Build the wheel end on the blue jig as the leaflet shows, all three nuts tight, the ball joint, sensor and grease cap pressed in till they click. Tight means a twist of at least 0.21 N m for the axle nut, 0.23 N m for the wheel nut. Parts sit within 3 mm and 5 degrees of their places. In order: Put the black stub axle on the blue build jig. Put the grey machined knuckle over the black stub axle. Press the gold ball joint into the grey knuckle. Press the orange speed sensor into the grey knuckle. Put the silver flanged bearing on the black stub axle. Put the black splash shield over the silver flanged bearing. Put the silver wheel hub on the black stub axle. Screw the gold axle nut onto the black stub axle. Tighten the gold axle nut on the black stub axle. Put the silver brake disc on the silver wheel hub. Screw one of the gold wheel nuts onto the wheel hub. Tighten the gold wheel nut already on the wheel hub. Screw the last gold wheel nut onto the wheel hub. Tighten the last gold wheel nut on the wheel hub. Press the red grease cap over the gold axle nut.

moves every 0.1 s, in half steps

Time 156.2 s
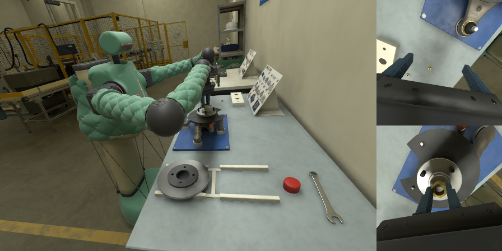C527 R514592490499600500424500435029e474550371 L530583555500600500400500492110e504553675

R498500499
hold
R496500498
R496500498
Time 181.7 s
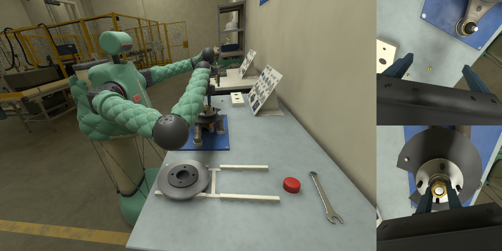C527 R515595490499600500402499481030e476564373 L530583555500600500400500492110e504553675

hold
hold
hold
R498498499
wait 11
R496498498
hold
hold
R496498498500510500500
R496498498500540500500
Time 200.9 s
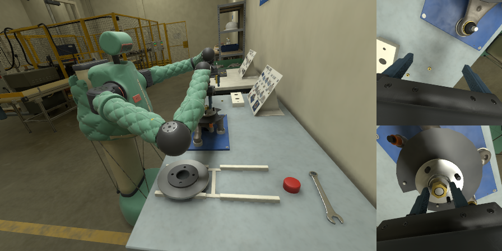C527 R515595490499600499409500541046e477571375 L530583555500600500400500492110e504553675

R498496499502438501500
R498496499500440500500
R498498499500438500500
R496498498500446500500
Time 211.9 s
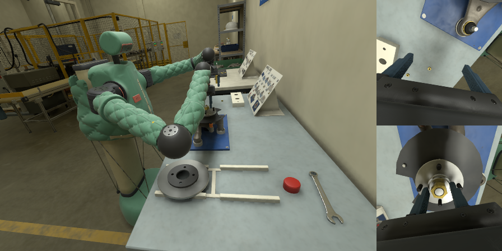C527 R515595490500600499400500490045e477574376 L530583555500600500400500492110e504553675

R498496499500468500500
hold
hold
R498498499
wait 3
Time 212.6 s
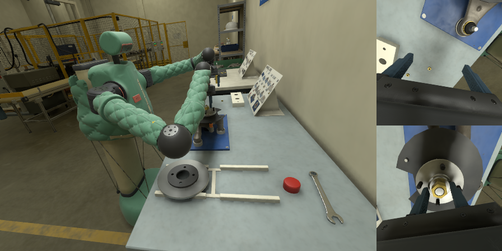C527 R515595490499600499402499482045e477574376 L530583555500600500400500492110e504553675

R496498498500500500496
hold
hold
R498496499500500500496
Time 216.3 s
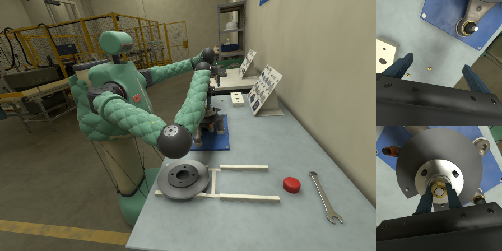C527 R515595490499600500428500569030e477575376 L530583555500600500400500492110e504553675

R498498499500580500500
R498498499500578500500
R498498499500578500500
R498498499500580500500
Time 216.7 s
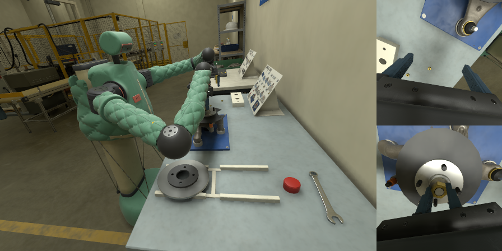C527 R515595490499600500480499598030e477575376 L530582555500600500400500492110e504553675

R498498499500578500500
R498498499500578500500
R497498501500580500500
R498498499500580500500
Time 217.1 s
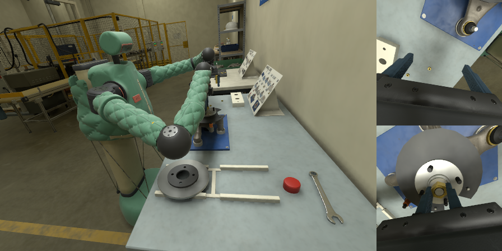C527 R515595490499600501538500593030e477575375 L530583555500600500400500492110e504553675

R498498499500578500500
R498498499500580500500
R498498499500580500500
R498498499500580500500
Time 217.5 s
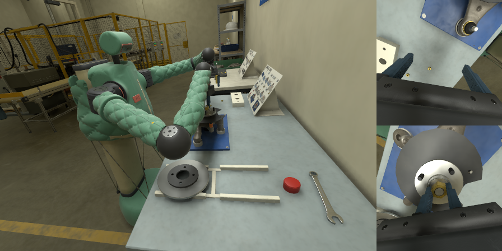C527 R515595490500600501584499555030e476575375 L530583555500600500400500492110e504553675

R498498499500580500500
R498498499500570500500
R496498498500540500500
hold
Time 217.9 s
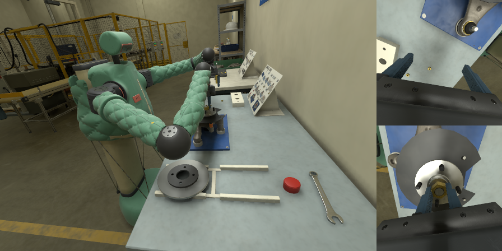C527 R515595489500600501598499518030e476575375 L530583555500600500400500492110e504553675

hold
R496498498500500500516
hold
hold
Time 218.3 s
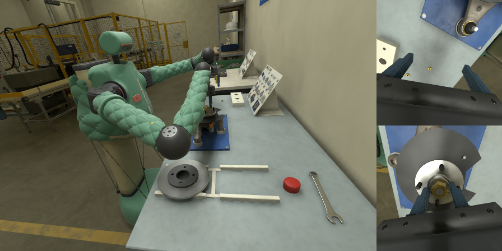C527 R515596489500600501598500518046e476575375 L530583555500600500400500492110e504553675

hold
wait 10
R498496499500492500500
R498496499500470500500
R498498499500448500500
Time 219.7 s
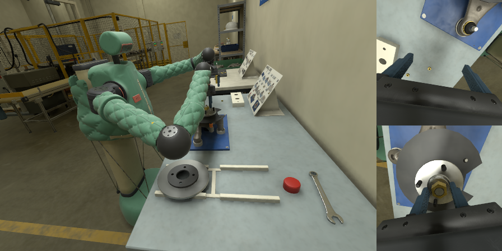C527 R515595489500600501595500533046e476575375 L530583555500600500400500492110e504553675

R498498499500438500500
R496498498500438500500
R496498498501440498500
R496498498501440498500
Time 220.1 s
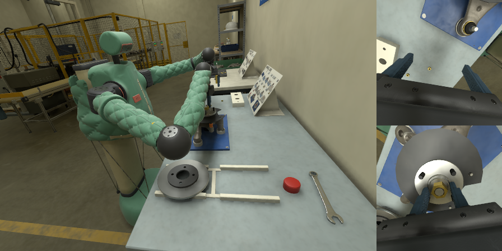C527 R515596490500600501570499572046e477575375 L530583555500600500400500492110e504553675

R499496497500438500500
R498496499500438500500
R498498499500438500500
R498498499500438500500
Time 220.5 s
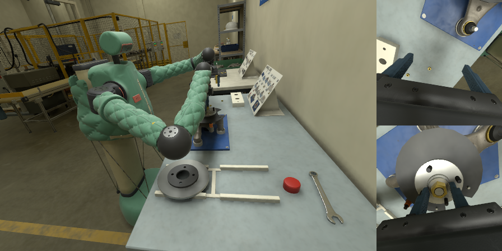C527 R516596490499600501530500595046e477575376 L530583555500600500400500492110e504553675

R498498499500440500500
R496498498500438500500
R497498496500438500500
R497496496500438500500
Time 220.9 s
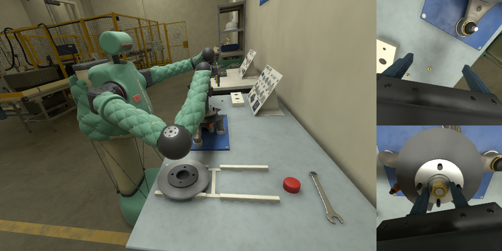C527 R515596490499600500484500599046e477576376 L530583555500600500400500492110e504553675

R496496498500438500500
R498498499500438500500
R498498499500440500500
R498498499500440500500
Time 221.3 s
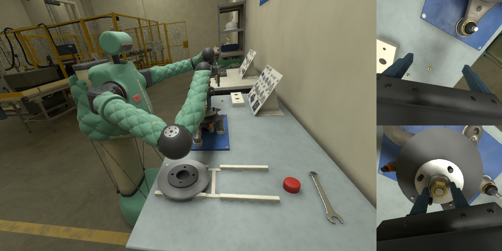C527 R515596490499600499441500581046e477576376 L530583555500600500400500492110e504553675

R496496498500440500500
R497496496500440500500
R499498497500438500500
R498498499500438500500
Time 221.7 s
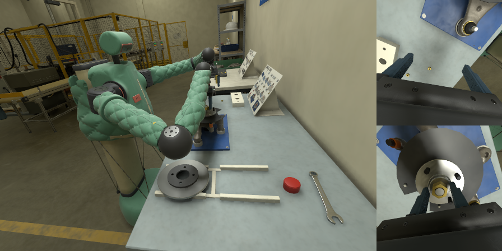C527 R515596490499600498411500546046e477576376 L530582555500600500400500492110e504553675

R498498499502438501500
R498498499502440501500
R496498498500440500500
R496496500500438500500
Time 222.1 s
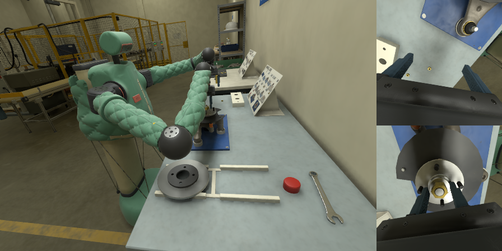C527 R515596490499600498400499501046e477576376 L530583555500600500400500492110e504553675

R497496501500446500500
R498498499500470500500
hold
hold
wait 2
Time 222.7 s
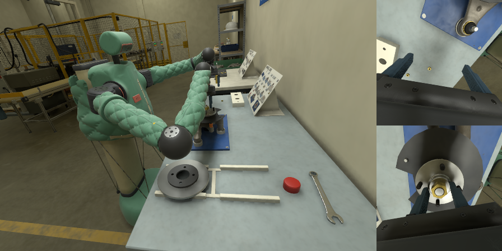C527 R515596490499600498402499482046e478576376 L530583555500600500400500492110e504553675

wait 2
R496496498501498498496
hold
R496498498500500500500
hold
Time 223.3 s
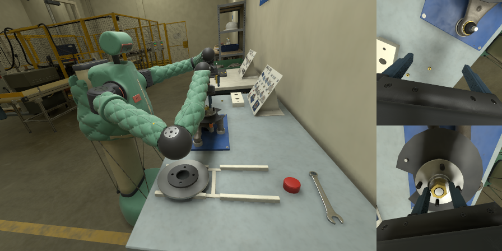C527 R515595490500600498402500482042e477576376 L530582555500600500400500492110e504553675

R498498499500500500496
hold
R498496499500500500496
hold
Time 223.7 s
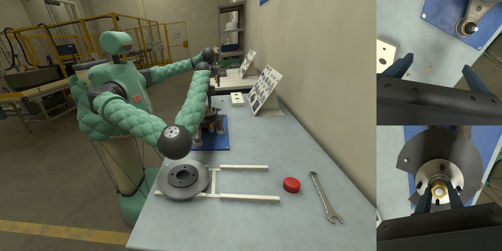C527 R515595490500600498402499482034e477576376 L530583555500600500400500492110e504553675

R496498498500500500496
hold
R496498498500500500496
hold
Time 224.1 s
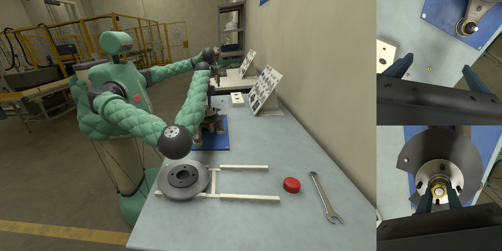C527 R515595490500600498402499482030e477576376 L530582555500600500400500492110e504553675

hold
hold
R498498499
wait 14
R496498498500510500500
R496498498500540500500
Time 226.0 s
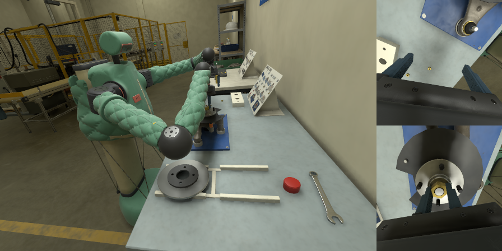C527 R515595490500600498401499489030e477576376 L530583555500600500400500492110e504553675

R496498498500568500500
R496498498500578500500
R498498499500578500500
R498498499500578500500
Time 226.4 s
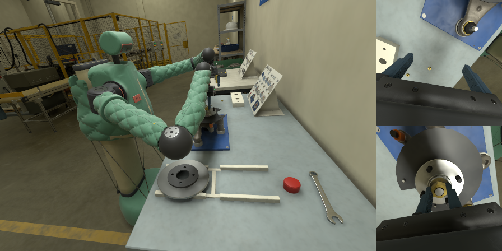C527 R515595490499600499411499545030e478576377 L530582555500600500400500492110e504553675

R498498499501580498500
R498498499500580500500
R498498499500580500500
R498498499500580500500
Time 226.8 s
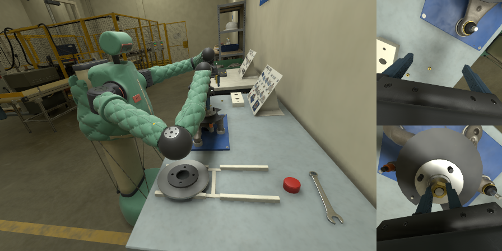C527 R515596490498600500451499587030e477577376 L530582555500600500400500492110e504553675

R496498498500578500500
R496498498500580500500
R496498498500580500500
R498496499500580500500
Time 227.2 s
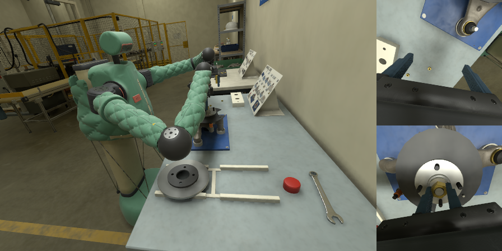C527 R515596490498600501509499600030e477577376 L530583555500600500400500492110e504553675

R498496499500580500500
R498496499498580499500
R498496499498578499500
R498496499500578500500
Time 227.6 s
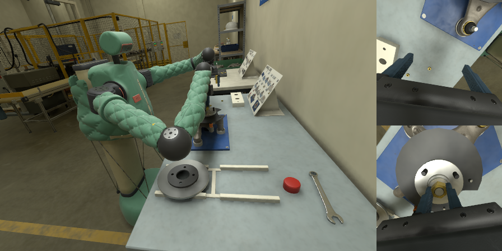C527 R515596490499600501563500577030e477577376 L530582555500600500400500492110e504553675

R498496499500578500500
R498496499500580500500
R498496499500580500500
R498496499500570500500
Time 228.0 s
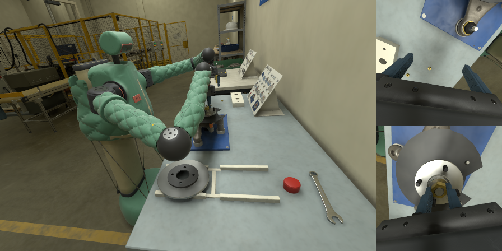C527 R515596489500600501596500529030e476577375 L530582555500600500400500492110e504553675

R498496499500540500500
hold
hold
R496496498500500500516e502518505
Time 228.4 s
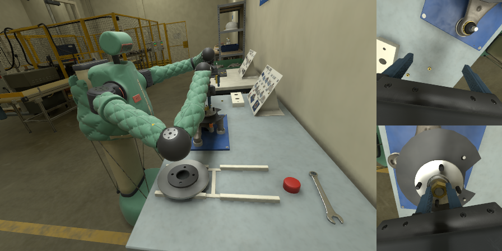C527 R515596489500600501598500518030e476577375 L530583555500600500400500492110e504553675

hold
hold
hold
hold
hold
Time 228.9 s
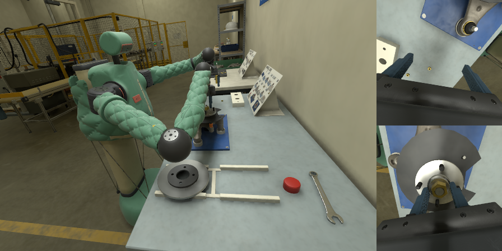C527 R515595489500600501598500518046e477578376 L530582555500600500400500492110e504553675

hold
hold
R498498499
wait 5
R496498498501500498496
hold
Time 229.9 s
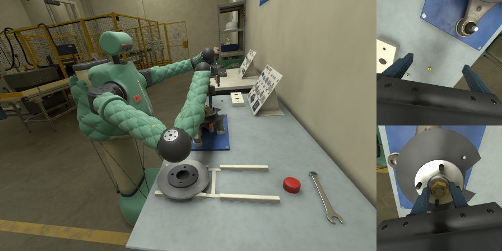C527 R515596489501600502598499518041e476579376 L530583555500600500400500492110e504553675

hold
R498496499500500500496
hold
R498498499500500500496
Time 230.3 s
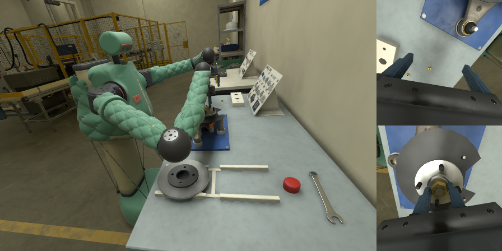C527 R515596489501600501598499518033e476578376 L530583555500600500400500492110e504553675

hold
R498498499500500500496
hold
R496496498500500500496
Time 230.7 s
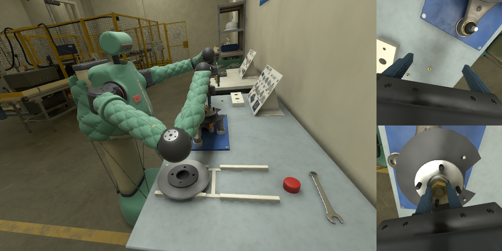C527 R515596489500600501598499518030e477579376 L530582555500600500400500492110e504553675

hold
hold
hold
hold
hold
hold
R498496499
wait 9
R498498499500500500516
hold
hold
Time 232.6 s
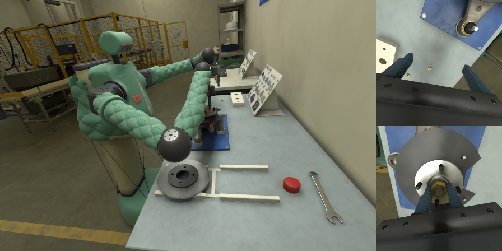C527 R515596489500600501598499518044e477579376 L530582555500600500400500492110e504553675

hold
hold
hold
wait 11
R496496498500492500500
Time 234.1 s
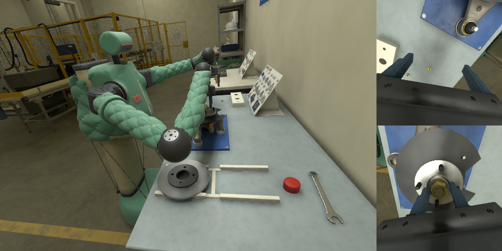C527 R515596489500600501598500518046e477579376 L530583555500600500400500492110e504553675

R496496498501470498500
R496498498501448498500
R496498498500440500500
R498498499500438500500
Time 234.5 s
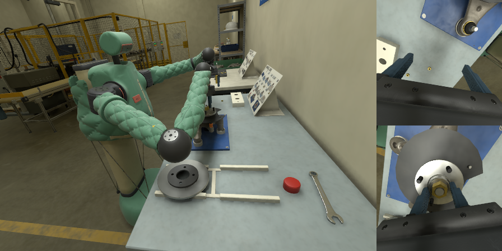C527 R515596489500600502584499554046e477579376 L530582555500600500400500492110e504553675

R498498499501438498500
R498498499501438498500
R498496499501440498500
R498496499501438498500
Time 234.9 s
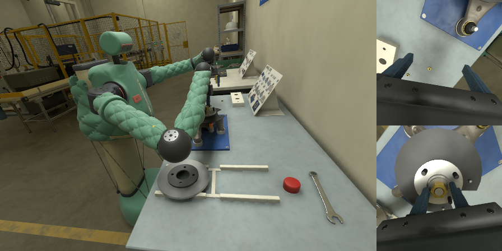C527 R516596490500600502552498586046e477579376 L530583555500600500400500492110e504553675

R496498498500438500500
R496498498498438499500
R498498499499438497500
R498496499501440498500
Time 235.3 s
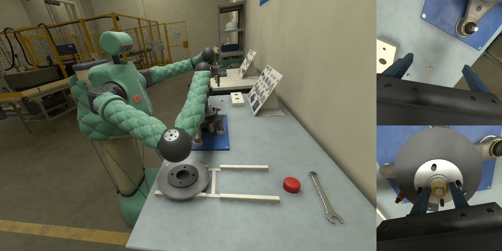C527 R516596490500600502507498600046e477579376 L530583555500600500400500492110e504553675

R496496498500440500500
R496498498500438500500
R498498499501438498500
R499498497501438498500
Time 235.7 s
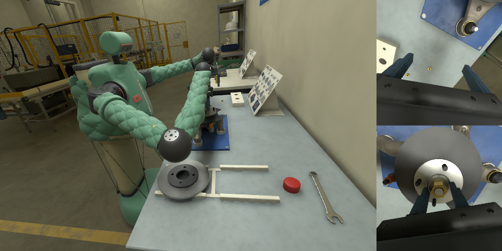C527 R515596490500600502462498592046e477579376 L530583555500600500400500492110e504553675

R497496496501438498500
R496498498500438500500
R498498499500438500500
R498498499501438498500
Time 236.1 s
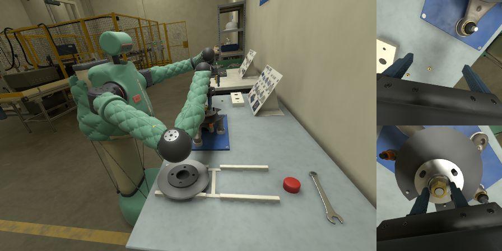C527 R515596490499600502424499565046e477579376 L530583555500600500400500492110e504553675

R498496499501440498500
R496496498500438500500
R497498501500440500500
R497498501501440498500
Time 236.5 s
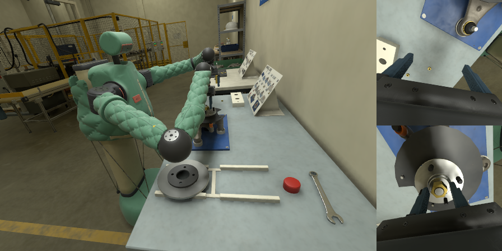C527 R515596490499600501403499525046e477579376 L530583555500600500400500492110e504553675

R498498499501440498500
R497498496500438500500
R497498496500444500500
R496496498501470498500
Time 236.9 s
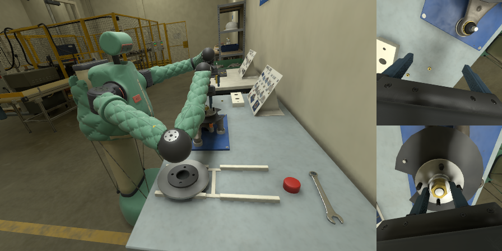C527 R515596490499600501401499483046e477579376 L530583555500600500400500492110e504553675

hold
R498498499500500500500
R498498499
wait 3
R498498499500500500496
